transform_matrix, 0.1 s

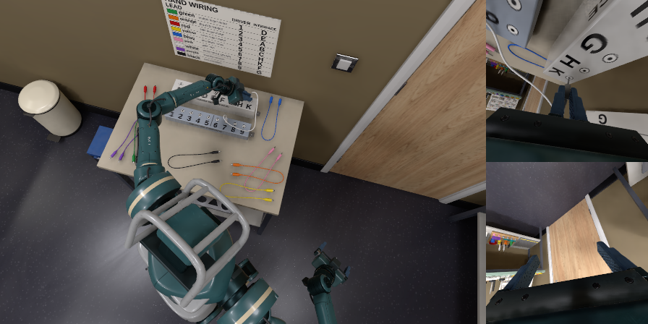R 410 -329 99, 71 0 -71, 0 100 0, 110. L 637 396 112, 60 -38 -71, 54 84 0, 10. Base. Camera 63 -134 1344, 26 24 -93, 74 -68 3
right matrix: -0.707 -0.004 0.708 0.410 -0.003 1.000 0.003 -0.329 -0.708 0.000 -0.707 0.099; gripper: 0.110
left matrix: -0.597 0.535 0.598 0.637 0.378 0.845 -0.379 0.396 -0.708 0.000 -0.706 0.112; gripper: 0.010
base: 0.000 0.000 0.000

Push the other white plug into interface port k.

left matrix: -0.597 0.535 0.598 0.638 0.378 0.845 -0.379 0.397 -0.708 0.000 -0.706 0.109; gripper: 0.000
